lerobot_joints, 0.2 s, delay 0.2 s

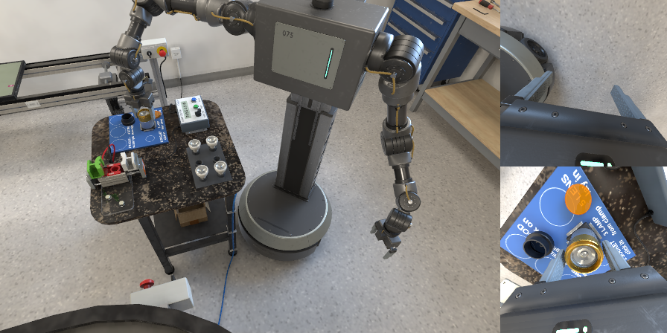R joints 17 92 -58 97 -49 -2 -105, 266 -646 825, 0 0 -100, -33 95 0, 67. L joints -18 14 29 66 -35 -51 -47, 180 490 518, 0 0 -100, 77 64 0, 110. Torso joints 788. Base. Camera 968 245 1730, -57 -29 -77, -47 88 2
{"right_j1.pos": 16.5, "right_j2.pos": 92.0, "right_j3.pos": -57.8, "right_j4.pos": 96.6, "right_j5.pos": -48.5, "right_j6.pos": -2.3, "right_j7.pos": -104.6, "right_grip.pos": 61, "left_j1.pos": -17.9, "left_j2.pos": 14.2, "left_j3.pos": 29.5, "left_j4.pos": 65.9, "left_j5.pos": -34.5, "left_j6.pos": -51.4, "left_j7.pos": -47.4, "left_grip.pos": 100, "t1.pos": 787.8, "forward.pos": 0.0, "left.pos": 0.0, "turn_left.pos": 0.0}

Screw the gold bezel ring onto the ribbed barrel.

{"right_j1.pos": 16.6, "right_j2.pos": 91.9, "right_j3.pos": -57.7, "right_j4.pos": 96.4, "right_j5.pos": -48.7, "right_j6.pos": -2.2, "right_j7.pos": -104.8, "right_grip.pos": 25, "left_j1.pos": -17.9, "left_j2.pos": 14.2, "left_j3.pos": 29.5, "left_j4.pos": 66.0, "left_j5.pos": -34.5, "left_j6.pos": -51.5, "left_j7.pos": -47.4, "left_grip.pos": 100, "t1.pos": 787.8, "forward.pos": 0.0, "left.pos": 0.0, "turn_left.pos": 0.0}
